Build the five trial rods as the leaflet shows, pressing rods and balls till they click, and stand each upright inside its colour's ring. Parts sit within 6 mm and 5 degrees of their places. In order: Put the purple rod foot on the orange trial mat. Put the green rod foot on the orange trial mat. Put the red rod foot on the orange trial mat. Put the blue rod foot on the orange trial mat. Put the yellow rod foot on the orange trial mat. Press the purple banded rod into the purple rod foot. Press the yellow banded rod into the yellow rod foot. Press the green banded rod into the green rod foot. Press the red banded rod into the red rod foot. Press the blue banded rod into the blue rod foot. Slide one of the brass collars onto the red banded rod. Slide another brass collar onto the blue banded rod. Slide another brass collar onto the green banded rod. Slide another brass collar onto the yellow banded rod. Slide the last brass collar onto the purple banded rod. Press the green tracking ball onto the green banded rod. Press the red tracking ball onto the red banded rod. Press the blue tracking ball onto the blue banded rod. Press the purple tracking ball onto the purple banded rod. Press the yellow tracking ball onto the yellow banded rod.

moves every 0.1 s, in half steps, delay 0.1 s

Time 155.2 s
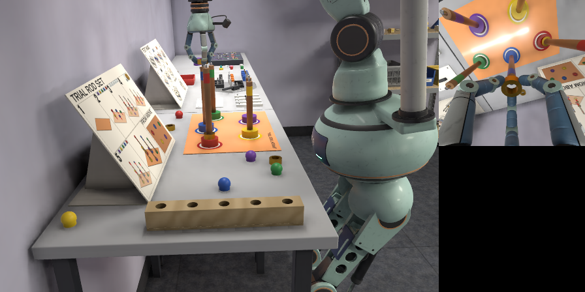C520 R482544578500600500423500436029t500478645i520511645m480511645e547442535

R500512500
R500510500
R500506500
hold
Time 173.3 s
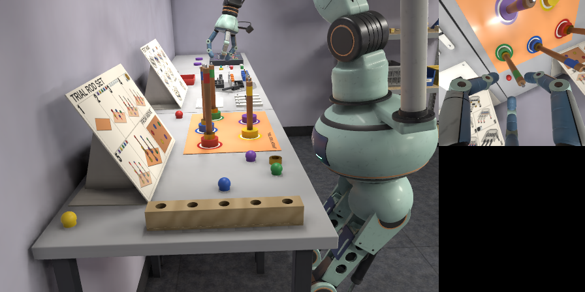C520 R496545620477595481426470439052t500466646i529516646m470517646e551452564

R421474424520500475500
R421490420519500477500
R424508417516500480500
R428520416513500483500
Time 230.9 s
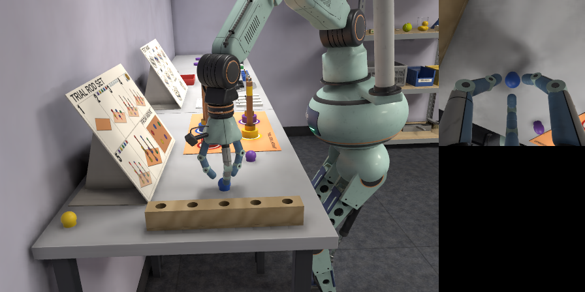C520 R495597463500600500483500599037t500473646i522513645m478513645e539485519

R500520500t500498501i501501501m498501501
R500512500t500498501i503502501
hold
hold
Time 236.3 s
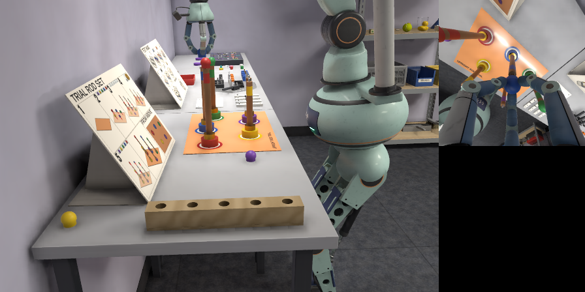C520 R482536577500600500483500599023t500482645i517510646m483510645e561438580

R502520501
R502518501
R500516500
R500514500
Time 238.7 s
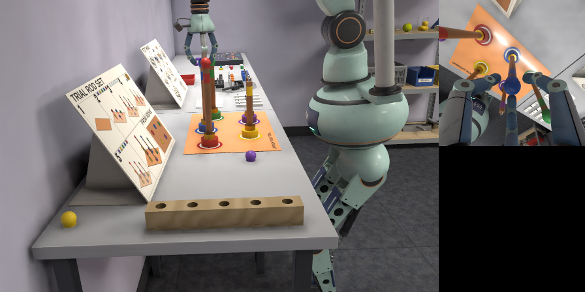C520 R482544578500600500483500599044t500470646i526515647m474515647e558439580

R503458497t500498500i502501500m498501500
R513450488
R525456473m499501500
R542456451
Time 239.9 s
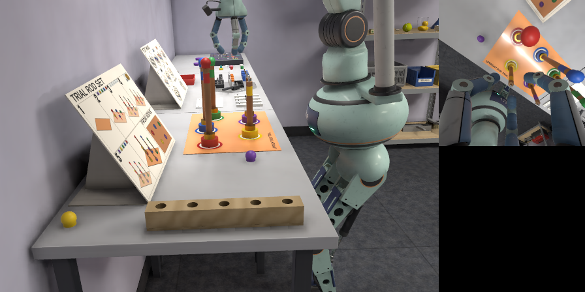C520 R507533544499600501483499599048t500468646i528516647m472516647e578432577

R529572423
R523580425
R516584429
R510588433
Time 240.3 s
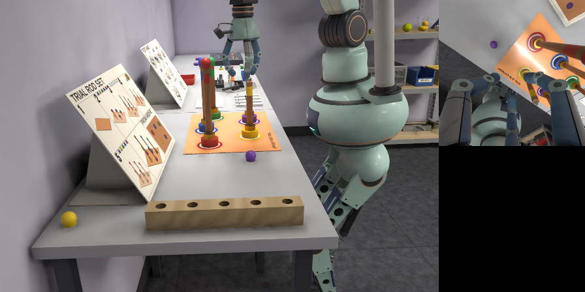C520 R513549527500600501483499598048t500468646i528516647m472516647e570435569

R507590436
R503594441
R499598446500500500500
R497600456
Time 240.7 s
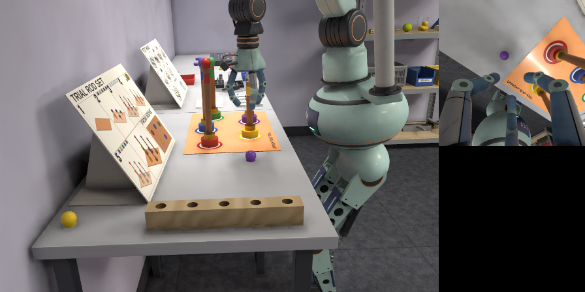C520 R515565515500600500483500598048t500468646i528516647m472516647e558443555

R497600469
R496582482
R498558495
R500530500
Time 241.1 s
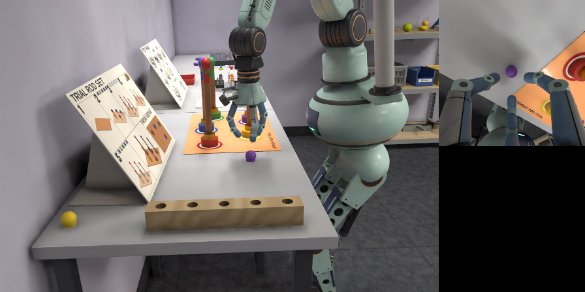C520 R514588506501600501483499598048t500468646i528516647m472516647e548454543

hold
R500502500
hold
hold
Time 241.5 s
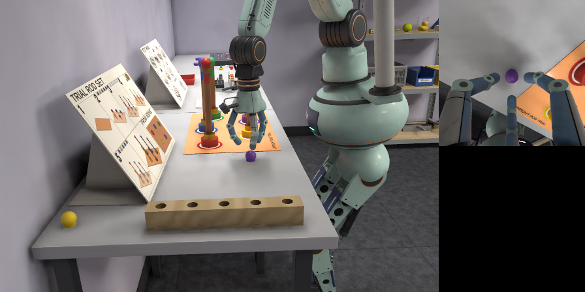C520 R514591506500600500483500598048t500468646i528516647m472516647e546456542

hold
hold
R502514501
R504528501t500504500i496498500m504498500
R504534501t500506498i491495497m509495497
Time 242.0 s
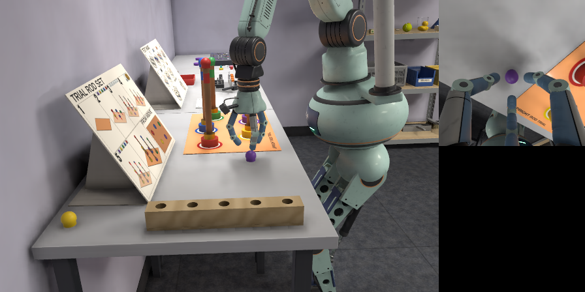C520 R515593506500600500483500598048t500468646i528516647m472516647e546457541

R502532501t500503500i497498500m503498500
R500526500t500508498i490494496m510494496
R500520500t500498501i501501501m499501501
R500512500t500498501i503502501m497502501
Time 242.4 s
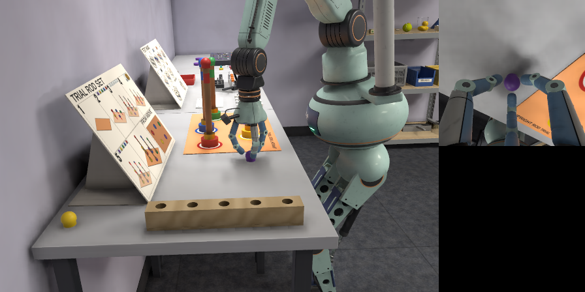C520 R515599506500600500483500598034t500474645i521512645m479512645e543461539

hold
hold
Rt500505500i496498500m504497500
Rt500511500i491495500m510494500
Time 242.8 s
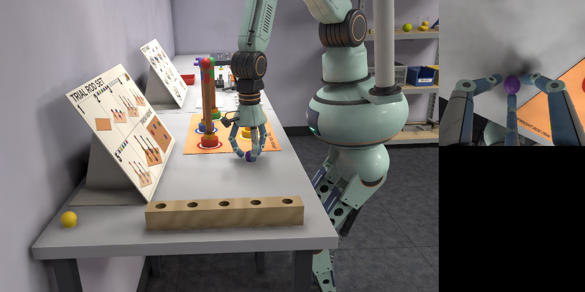C520 R515601506500600500483500598039t500472646i524514646m476514646e542462538

Rt500511500i491495500m510494500
Ri493496500
Rt500508495i489493493m512493493
Rt500518489i476486484m524486483
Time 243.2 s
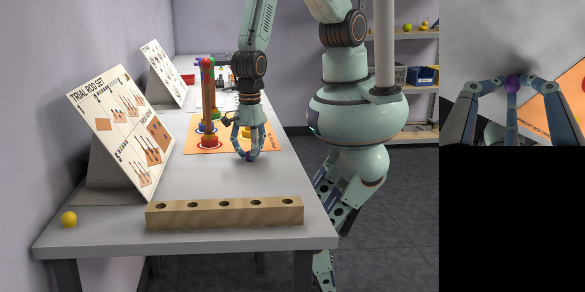C520 R515601506500600500483500598027t500479648i519511648m482511648e542462538

Rt500526483i469482475m532482474
Rt500525485i470483477m530483477
hold
Ri470483478
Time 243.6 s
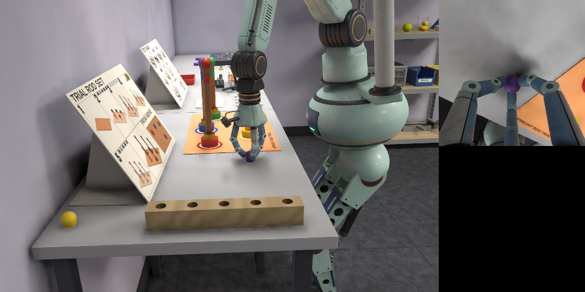C520 R515601506500600500483500598023t500481645i517510646m484509646e542462538

hold
R500498500
R501482503
R501462509
R500444528
R499432549
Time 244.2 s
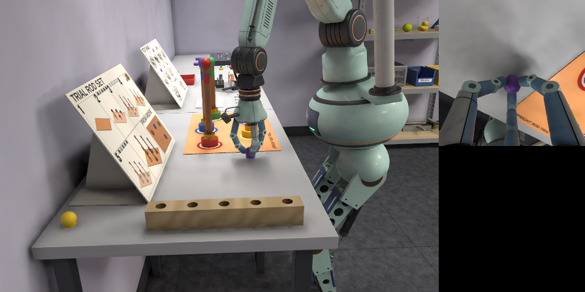C520 R515597507500600500483500598023t500481645i517510646m483509646e544459540

R499422561
R498414568
R500412570
R500414568
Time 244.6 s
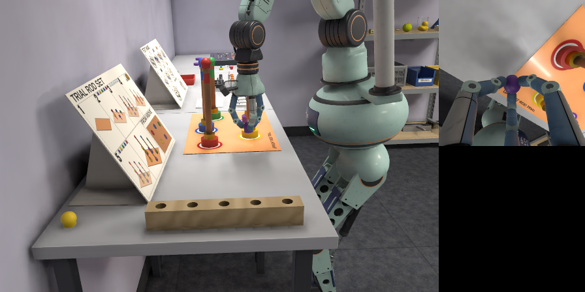C520 R515580519500600500483500598023t500481645i517510646m483509646e552447553

R500416570
R501416573
R500418575
R501422577
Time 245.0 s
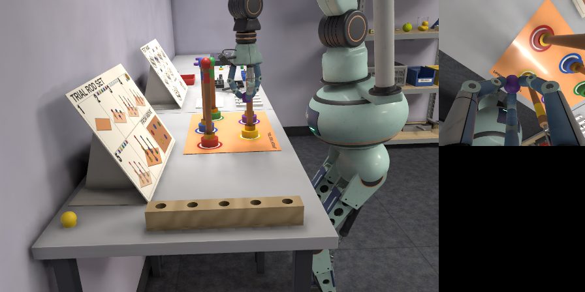C520 R515562535500600500483500598023t500481645i517510646m483509646e566437568

R502428582
R501434588
R505446596
R507460601
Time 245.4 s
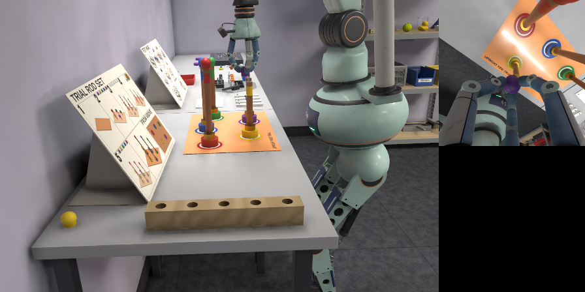C520 R516546552500600500483500598023t500481645i517510646m483509646e581432578

R512476607500500500500
R513492609
R513508609
R514520606
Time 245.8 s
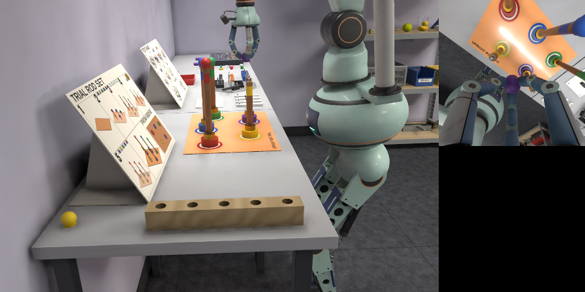C520 R518540575500600498483501598023t500481645i517510646m483509646e591430581

R514530595t500523487
R512534581
R507536550
R502534522
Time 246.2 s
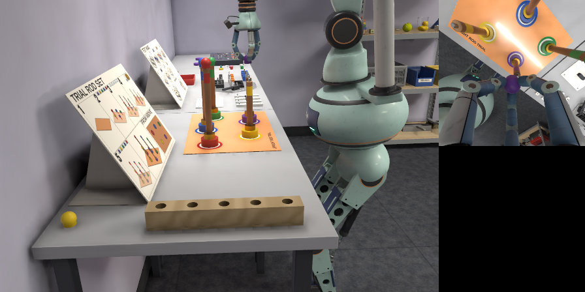C520 R521546595500600499483501598023t500481645i517510646m483509646e589431580

R500522506
R499506502
hold
hold
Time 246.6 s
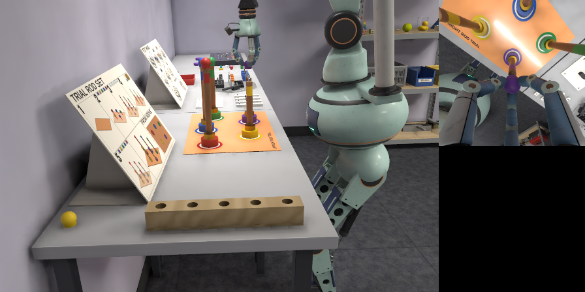C520 R522550598500600499482501598023t500481645i517510646m483509646e585431581

hold
hold
hold
R502514501
R503528503
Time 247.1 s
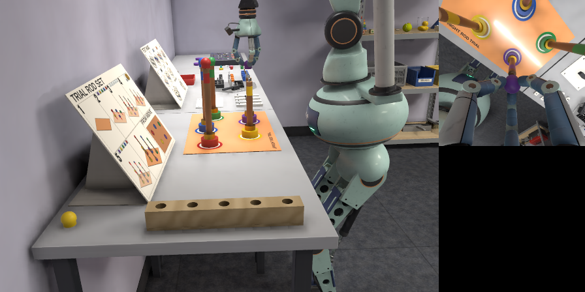C520 R522550598500600500483500598023t500481645i517510646m483509646e585431581

R503530503
R502524501
R500518500
R500516500
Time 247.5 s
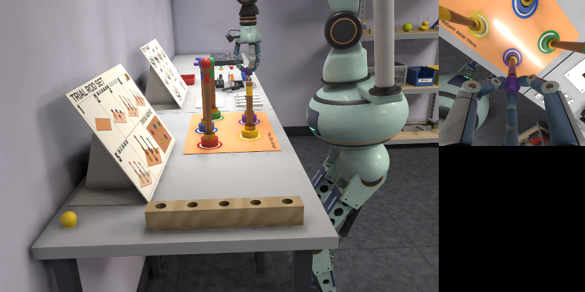C520 R522556599500600500483500598023t500481645i517510646m483509646e581432582

R500514500
R500514500
R500516500
R500520500
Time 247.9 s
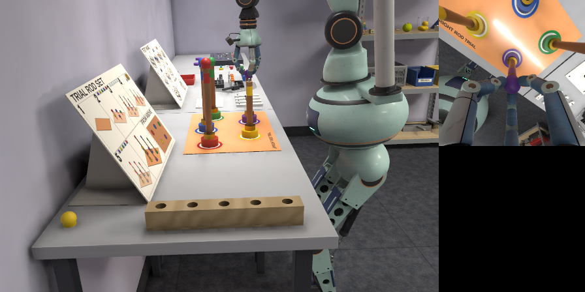C520 R522559599500600500482500598023t500481645i517510645m483509645e579432583

hold
R502518501
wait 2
R500510500
R500506500t500519490i477487485m523487485
R500504500t500506497i491495496m509495496
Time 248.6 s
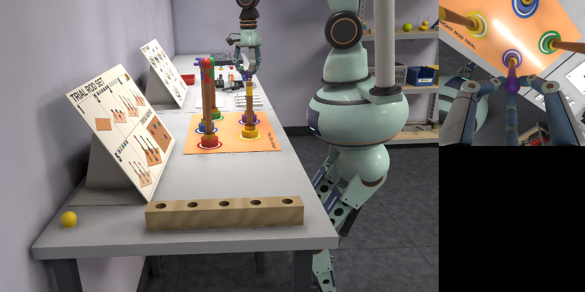C520 R522559599500600500482500598023t500481645i517510645m483509645e579432583

Rt500499500i501500500m499500500
Rt500497500i502501500m498501500
Rt500496500i504502500m496502500
Rt500493501i506504501m493504501
